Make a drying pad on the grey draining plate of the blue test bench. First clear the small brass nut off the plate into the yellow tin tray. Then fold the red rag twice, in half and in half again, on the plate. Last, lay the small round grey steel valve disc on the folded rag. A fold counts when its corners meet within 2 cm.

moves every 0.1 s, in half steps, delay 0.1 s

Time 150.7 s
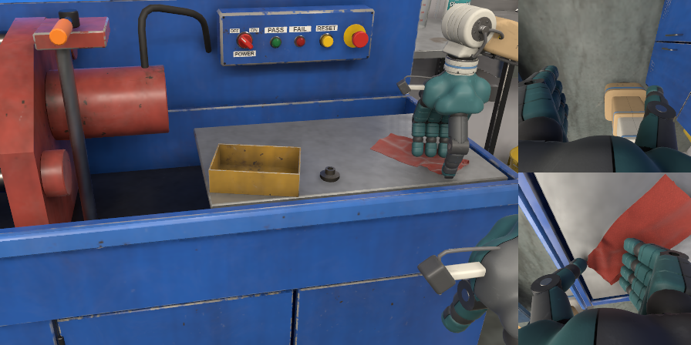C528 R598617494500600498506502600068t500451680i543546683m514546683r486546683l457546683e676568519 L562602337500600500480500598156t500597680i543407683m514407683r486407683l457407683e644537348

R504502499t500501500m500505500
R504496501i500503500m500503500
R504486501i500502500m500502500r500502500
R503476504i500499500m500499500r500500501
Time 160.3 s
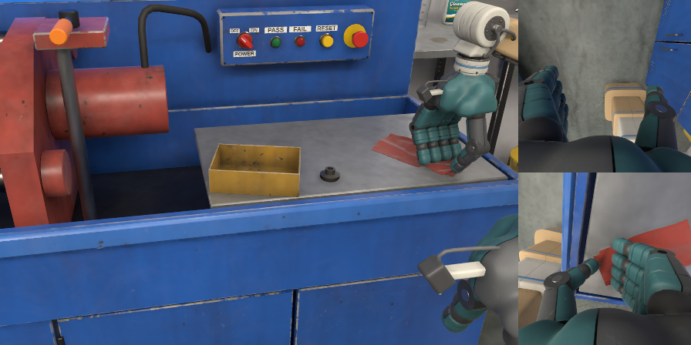C528 R599615490497600500459499591023t500476679i543525683m514525683r486525683l457525683e678571513 L562601337500600500480500598156t500597680i543407683m514407683r486407683l457407683e644537348

Rt500501500i500500501m500500501r500500501l500500501
Rt500502500i500499500m500499500r500499500l500499500
Rt500501500i500499500m500499500r500499500l500499500
R498498498t500499501
R496500499
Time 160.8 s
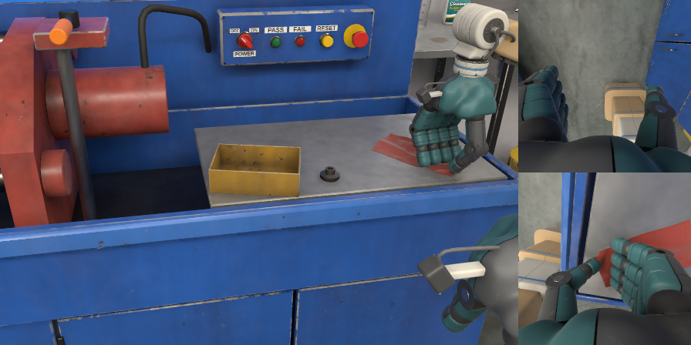C528 R599616490497600500459499591019t500479679i543523683m514523683r486523683l457523683e678571513 L562601337500600500480500598156t500597680i543407683m514407683r486407683l457407683e644537347

R494498501t500498501
R495496505
R497496507
R499496506
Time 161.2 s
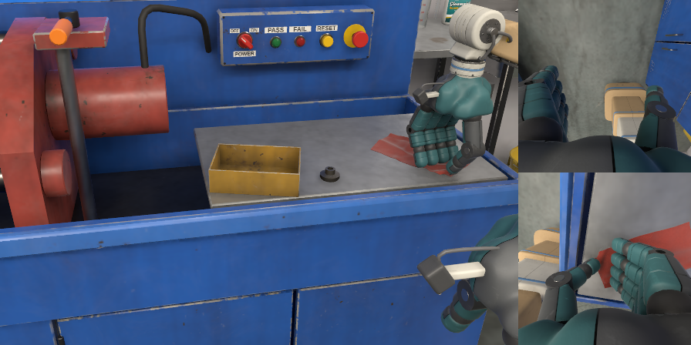C528 R598617490497600500459499591020t500478680i543523683m514523683r486523683l457523683e677571513 L562602337500600500480500598156t500597680i543407683m514407683r486407683l457407683e644537347

R499494506
R499490506
R499488506
R499486504
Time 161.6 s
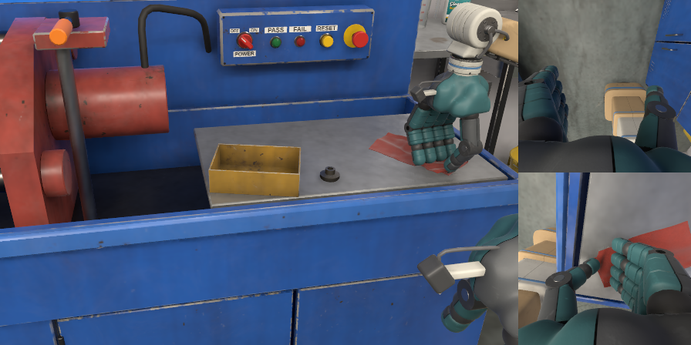C528 R597616492497600500459499591020t500477680i543523683m514523683r486523683l457523683e676570515 L562601337500600500480500598156t500597680i543407683m514407683r486407683l457407683e645537347

R500490502
Rt500496500
hold
hold
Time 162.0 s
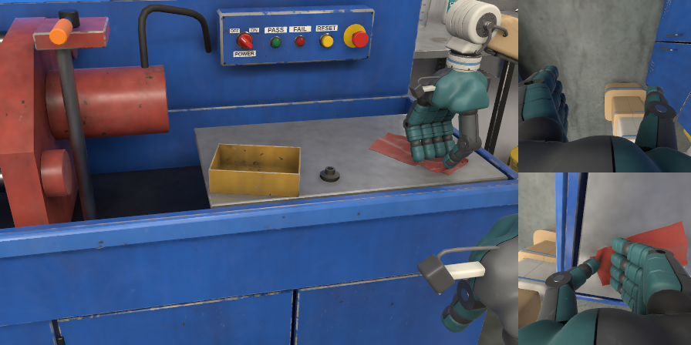C528 R597614493497600500459499591020t500477680i543523683m514523683r486523683l457523683e675569517 L562602337500600500480500598156t500597680i543407683m514407683r486407683l457407683e645537347

hold
hold
R500496502
R499494504
R497492507
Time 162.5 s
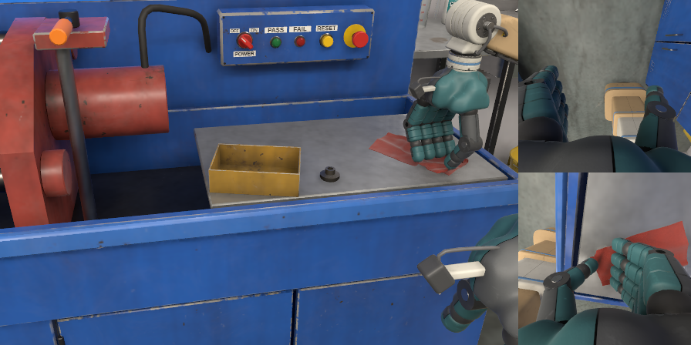C528 R597615493497600500459499591024t500474680i543523683m514523683r486523683l457523683e675569517 L562601337500600500480500598156t500597680i543407683m514407683r486407683l457407683e645537347

R497490507
R499488506
R499488506
hold
